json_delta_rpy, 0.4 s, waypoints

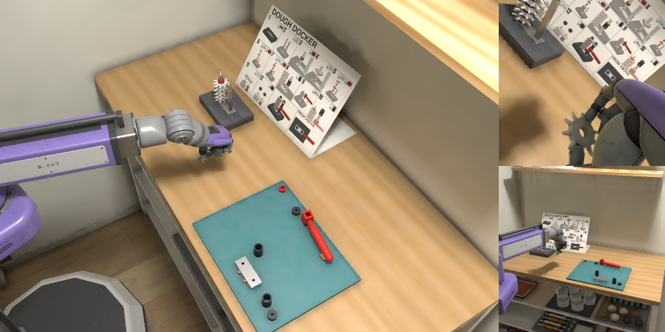R 606 -236 108, 0 -2 -100, 100 -4 0, 15, tips 17 23 104, 17 73 106, 7 33 79, -8 30 72, -17 31 64. Base. Camera 29 -940 1172, 45 44 -78, 70 -71 0

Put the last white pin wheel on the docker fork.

{"arm": {"position": {"x": 103.5, "y": 105.3, "z": 44.1}, "rotation": {"roll": -1.0, "pitch": -1.5, "yaw": -9.5}, "grip": 0.00, "thumb": {"thumb_x": 0.7, "thumb_y": 3.4, "thumb_z": -0.7}, "index": {"index_x": 0.4, "index_y": -3.1, "index_z": -0.8}, "middle": {"middle_x": 0.0, "middle_y": 0.0, "middle_z": -0.1}, "ring": {"ring_x": -0.2, "ring_y": -0.5, "ring_z": -0.2}, "little": {"little_x": 0.6, "little_y": 0.2, "little_z": 0.5}}}
